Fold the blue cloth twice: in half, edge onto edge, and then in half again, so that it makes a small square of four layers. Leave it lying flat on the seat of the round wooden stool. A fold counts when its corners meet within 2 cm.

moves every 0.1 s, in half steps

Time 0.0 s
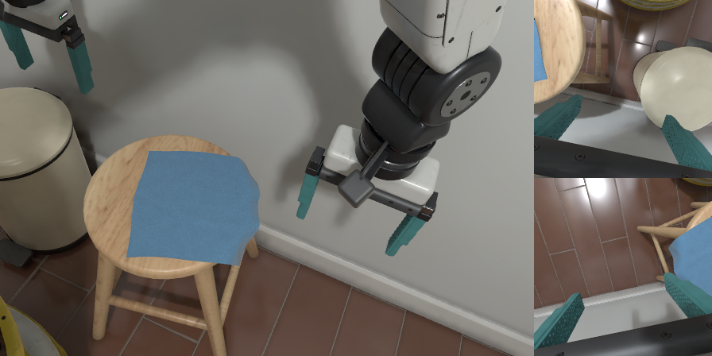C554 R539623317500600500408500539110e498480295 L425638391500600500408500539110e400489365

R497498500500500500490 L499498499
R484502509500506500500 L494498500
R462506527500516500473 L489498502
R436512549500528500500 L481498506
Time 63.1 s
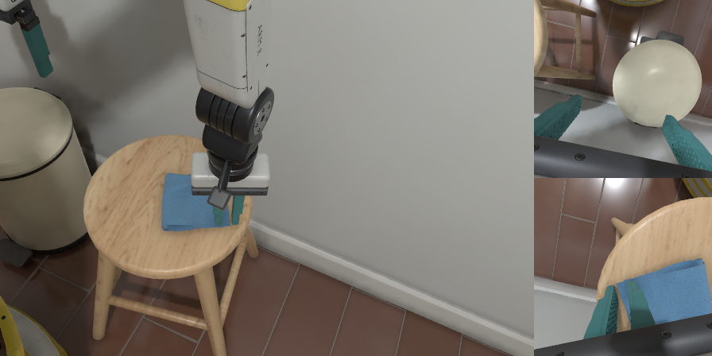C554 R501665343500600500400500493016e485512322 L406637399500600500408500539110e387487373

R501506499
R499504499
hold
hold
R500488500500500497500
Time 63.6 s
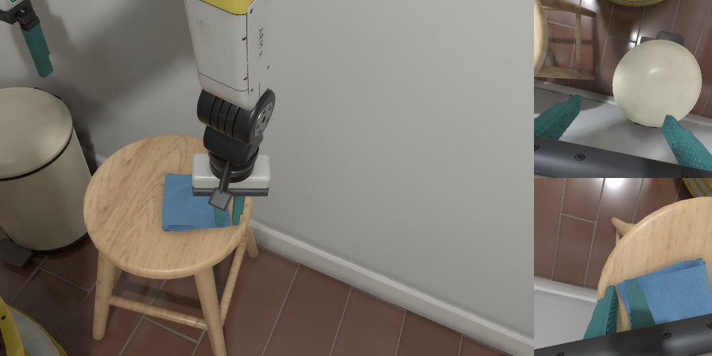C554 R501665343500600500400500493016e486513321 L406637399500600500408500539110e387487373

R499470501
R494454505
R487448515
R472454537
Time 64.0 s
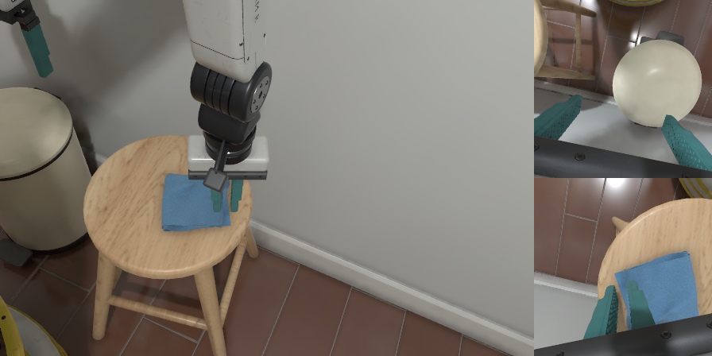C554 R499656345501600500400501493016e484504324 L406637399500600500408500539110e387487373

R458466558
R452484563
R456496555
R471502530
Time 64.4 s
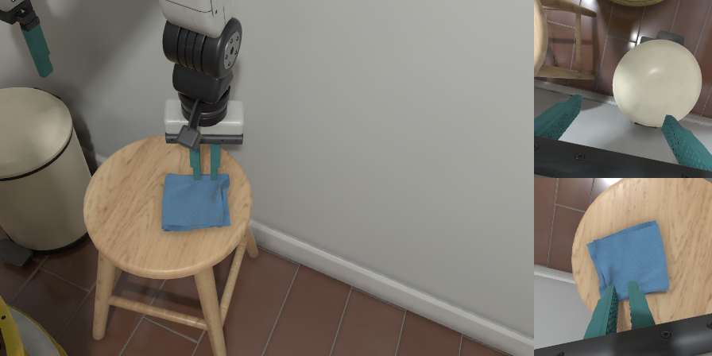C554 R490653358501600500400501493016e476501332 L406637399500600500408500539110e387487373

R490500510
hold
L499498499
R500500500501500499493
R497510503
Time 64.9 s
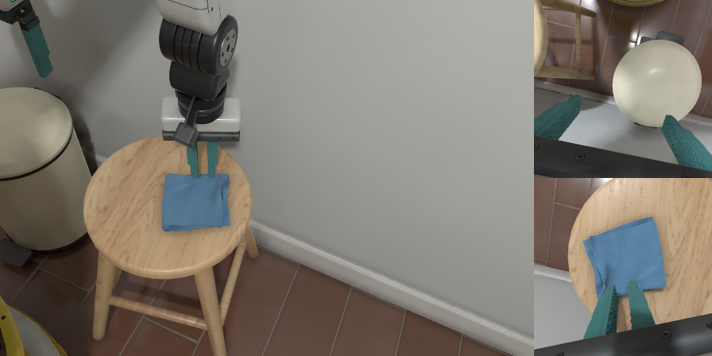C554 R489654358501600500400501493016e474502334 L406637399500600500408500539110e387487373

R494524505500500500500
R497530506
R501530504500500500497
R506524500
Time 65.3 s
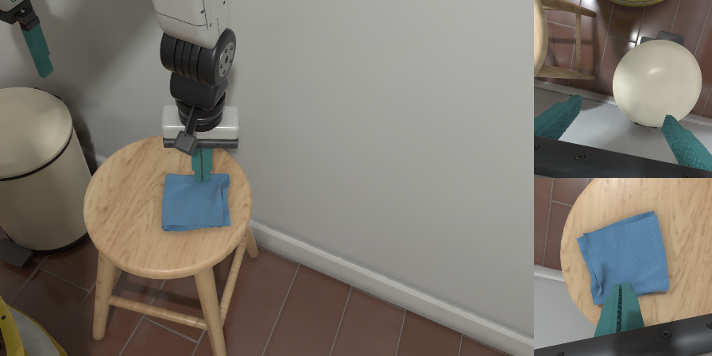C554 R489660360501600500400501493002e474508334 L406637399500600500408500539110e387487373

R511518500501500499497
R521514502
R528510504
R523508501
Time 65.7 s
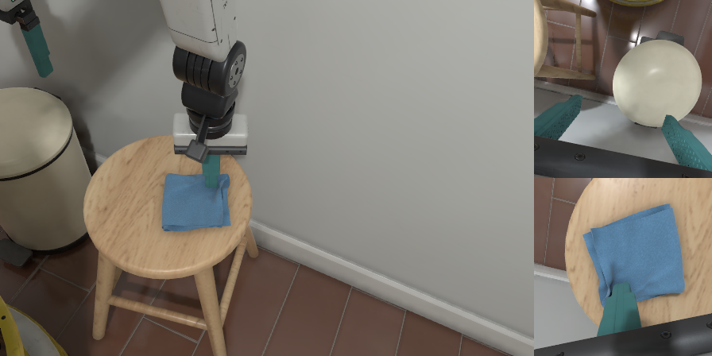C554 R493663360501600500400501493000e476513332 L406637399500600500408500539110e387487373

R514508501
R506508500
R501508499
R499506499
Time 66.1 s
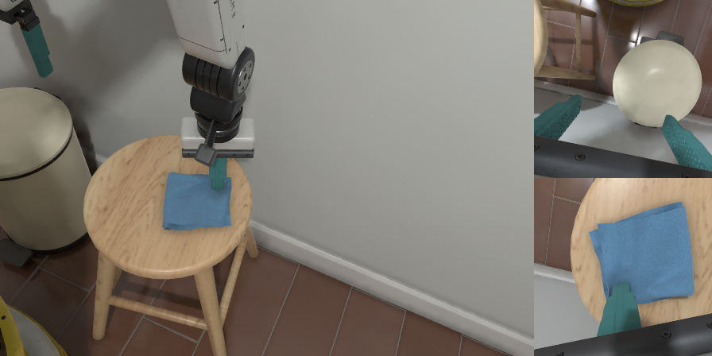C554 R495665360501600500400501493000e477516331 L406637399500600500408500539110e387487373

hold
hold
R497486497499498501500
R496468493497498503500
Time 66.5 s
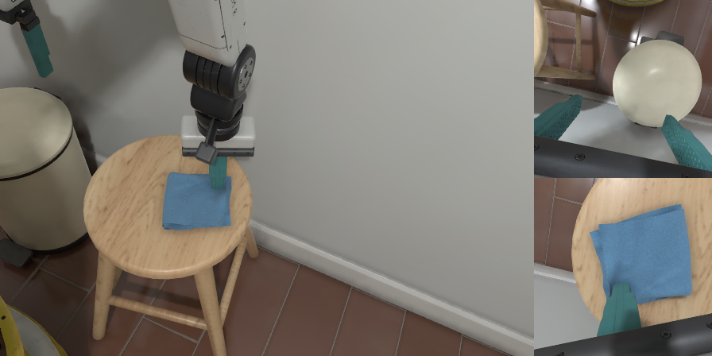C554 R495664360501600500400501493000e477515330 L406637399500600500408500539110e387487373

R492464477
R489468459
R485482434
R487500422
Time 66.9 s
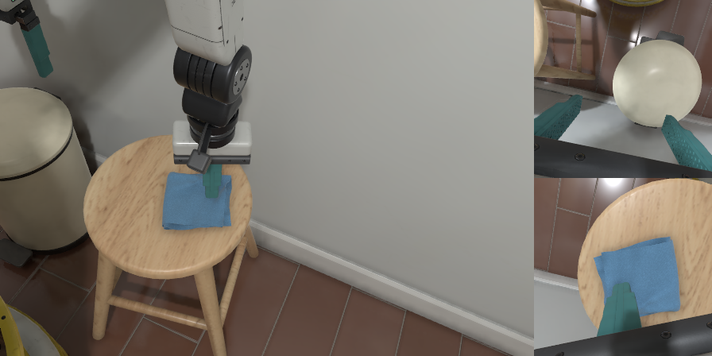C554 R493659349500600499400500492000e479506329 L406637399500600500408500539110e387487373

R491518435
R500528456
R512524475
R522514491
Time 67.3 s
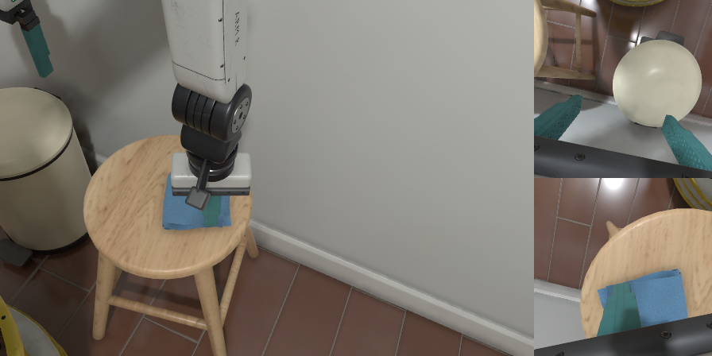C554 R494664341500600499400500492000e482509326 L406637399500600500408500539110e387487373

R518508499
R510508499
R504506502
R500506500
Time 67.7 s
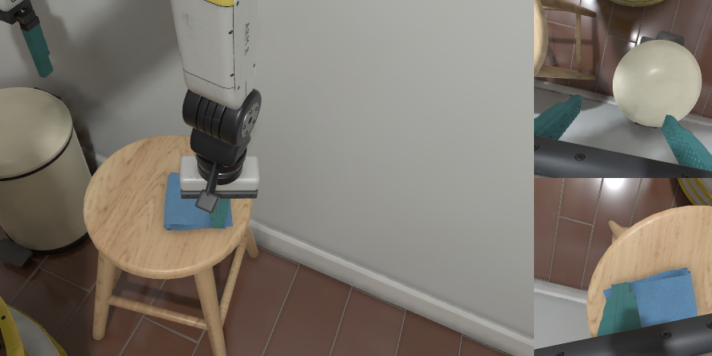C554 R497665341500600499400500492000e484512324 L406637399500600500408500539110e387487373

hold
hold
hold
R500484500503502500500
R499464501
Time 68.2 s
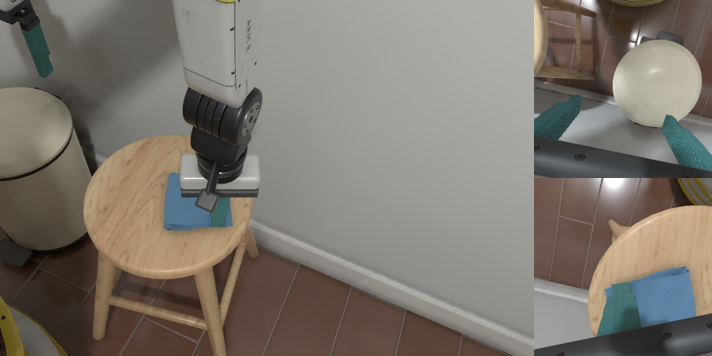C554 R497664341500600500400500493000e484511323 L406637399500600500408500539110e387487373

R487446507
R476442512
R481462509
R493486501
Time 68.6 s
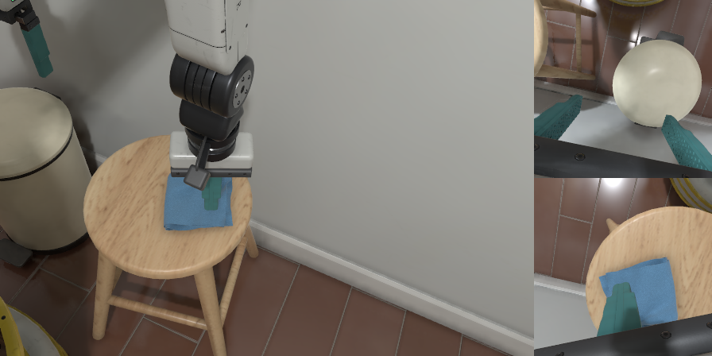C554 R494654343500600501400500493000e482500326 L406637399500600500408500539110e387487373

hold
hold
R503504494511500512500
R509512489522500523500
R516516485526500528500
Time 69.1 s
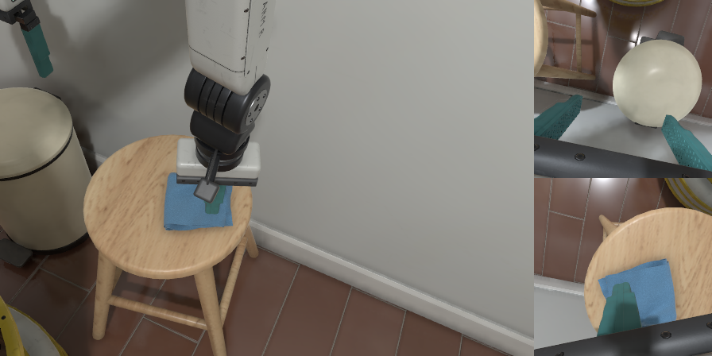C554 R494656342491599508401492493000e492503313 L406637399500600500408500539110e387487373

R517518489527500529500
R516520491527500529500
R512520492526500528500
R507522493518500516500
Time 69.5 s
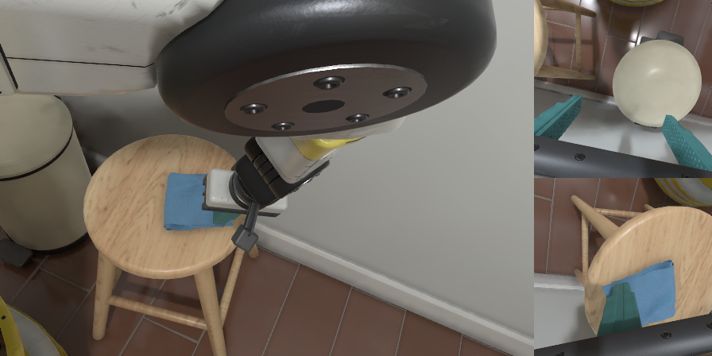C554 R497660340471592525405472489000e505522279 L406637399500600500408500539110e387487373

R506524495
R501520499
R500514497500502500500 L497498500
R499506499
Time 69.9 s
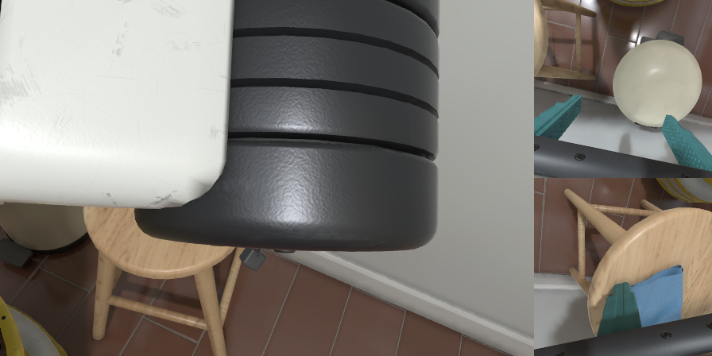C554 R499665339468591528405470489000e504529275 L406637399500600500408500539110e387487373

hold
hold
R497488500489500488500 L499500499
R496472501478500477500
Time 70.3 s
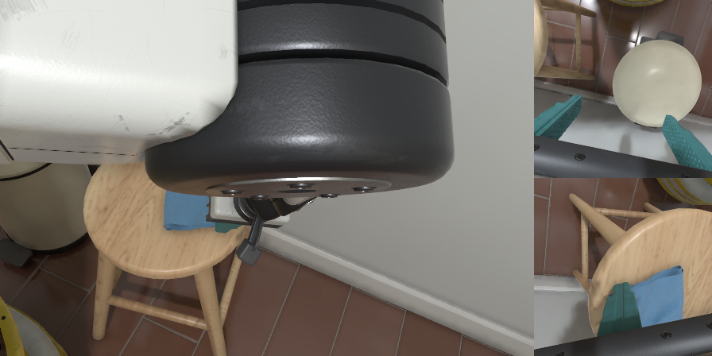C554 R498663339473593524404475490000e504525279 L406637399500600500408500539110e387487373

R488462508476500471500
R484460509474500469500
R478462515473500471500
R478466518474500472500
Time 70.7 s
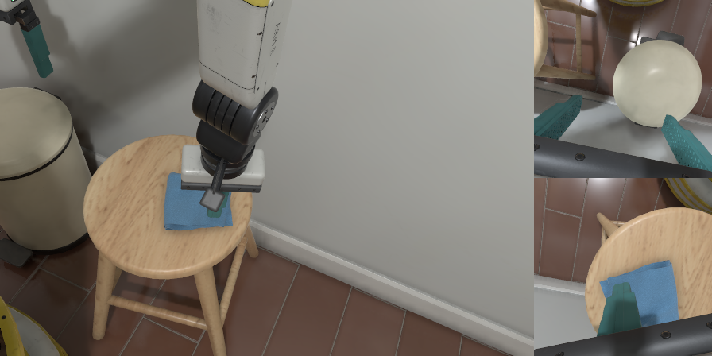C554 R494656342494600505400495493000e493504313 L406637399500600500408500539110e387487373

R487478512484500482500
R496490504493500493500
hold
R497498500 L500498500
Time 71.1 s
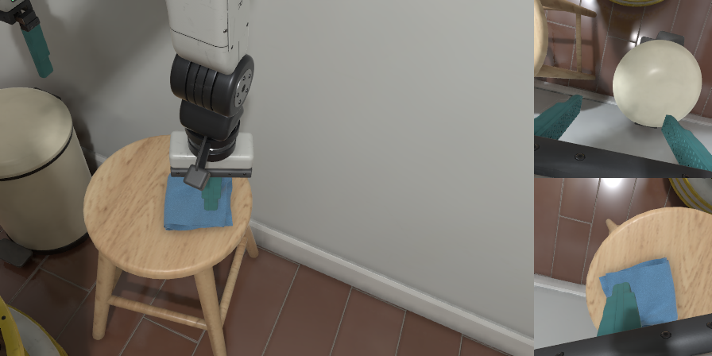C554 R494654343500600500400500493000e482500325 L406637399500600500408500539110e387487373

hold
hold
R490472501500500500540 L499500499
R480446502500500500540
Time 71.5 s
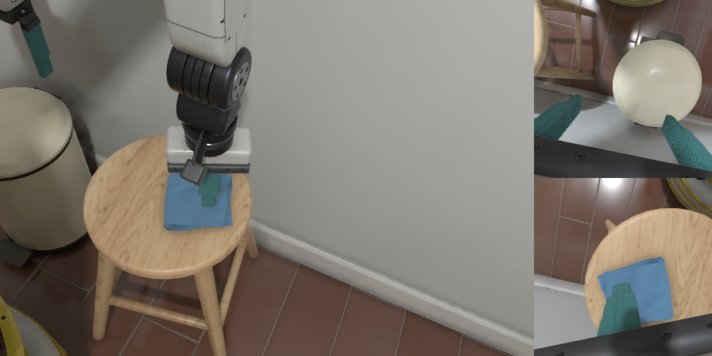C554 R493652343500600500400500493000e482498326 L406637399500600500408500539110e387487373

R469434507501500499540 L497498500
R459434508500500500540
R452438510500500500540
R453446508500500500540
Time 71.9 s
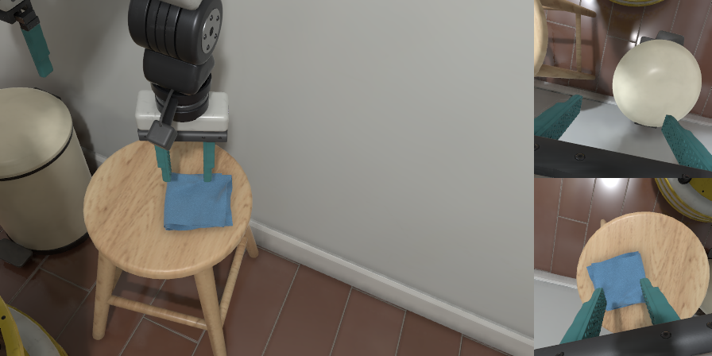C554 R483637345500600501400500493059e475483330 L406637399500600500408500539110e387487373

R463458507499500501540
R474472505499500501540
R486484502500500500522
hold
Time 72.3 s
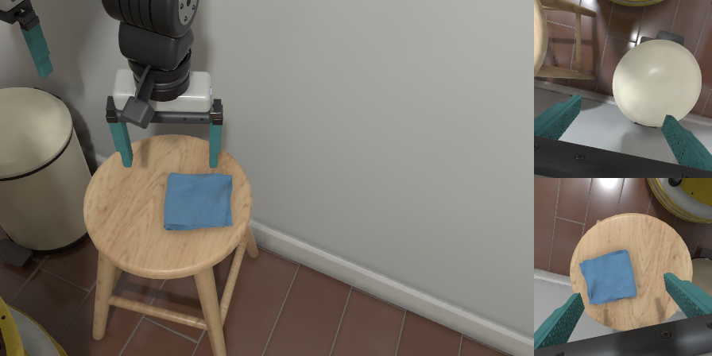C554 R479632346500600501400500493110e470477332 L406637399500600500408500539110e387487373

hold
hold
hold
hold
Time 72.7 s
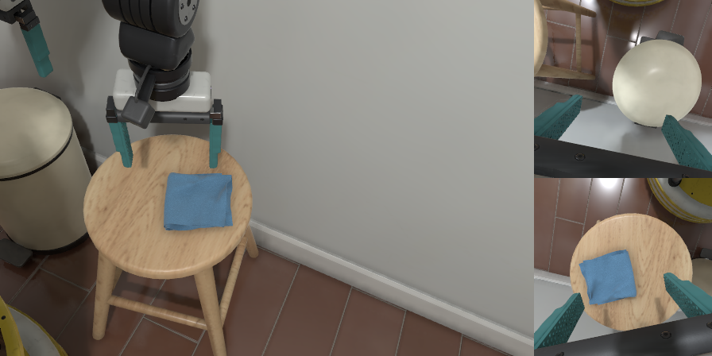C554 R479632346500600501400500493110e470477331 L406637399500600500408500539110e387487373

hold
hold
hold
hold
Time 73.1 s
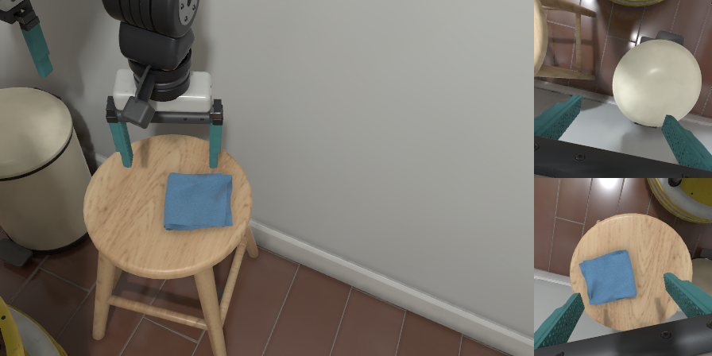C554 R479632346500600501400500493110e470477331 L406637399500600500408500539110e387487373

done
